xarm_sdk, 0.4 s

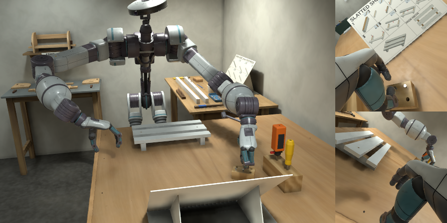R 739 -270 880, 0 20 -98, 0 98 20, 80, tips 22 7 153, 30 108 155, 6 108 155. L 1031 291 858, 0 0 -100, -98 20 0, 8, tips 24 -38 133, 26 -78 135, 9 -54 93. Base. Camera 2153 -198 1496, -94 15 -31, 16 99 -3
right.set_servo_cartesian([739.1, -270.5, 879.7, 168.6, 0.0, 179.8])
right.set_gripper_position(574)
right.move_thumb(21.6, 7.5, 153.4)
right.move_index(29.9, 108.0, 154.5)
right.move_middle(5.9, 108.3, 154.9)
left.set_servo_cartesian([1030.7, 291.1, 858.2, 180.0, -0.2, -101.6])
left.set_gripper_position(57)
left.move_thumb(24.5, -37.9, 133.4)
left.move_index(26.2, -78.3, 135.0)
left.move_middle(8.5, -54.4, 93.0)
base.move(0.0, 0.0, 0.0)

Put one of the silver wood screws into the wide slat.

right.set_servo_cartesian([739.2, -270.7, 879.5, 168.7, -0.1, 179.8])
right.set_gripper_position(575)
right.move_thumb(21.6, 7.1, 153.4)
right.move_index(29.9, 107.7, 154.4)
left.set_servo_cartesian([1028.9, 290.1, 838.0, 180.0, -0.2, -101.6])
left.set_gripper_position(59)
left.move_thumb(24.3, -37.3, 133.5)
left.move_index(26.1, -78.1, 135.1)
left.move_middle(8.5, -54.4, 93.8)
base.move(0.1, 0.1, 0.0)
